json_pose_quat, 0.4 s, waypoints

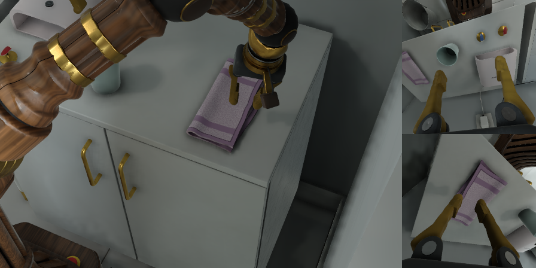R 443 -460 79, 0 18 -98, -29 94 17, 28. L 423 -79 210, 0 0 -100, 0 100 0, 100. Camera -227 -678 962, 52 24 -82, 41 -91 -2
{"right": {"position": [0.443, -0.460, 0.079], "rotation": [0.015, -0.147, 0.985, 0.089], "gripper": 0.028}, "left": {"position": [0.423, -0.079, 0.210], "rotation": [0.001, 0.000, -1.000, -0.001], "gripper": 0.100}}

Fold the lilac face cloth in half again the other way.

{"right": {"position": [0.402, -0.442, 0.076], "rotation": [0.030, -0.406, 0.913, 0.031]}, "left": {"rotation": [0.000, 0.000, -1.000, 0.000]}}
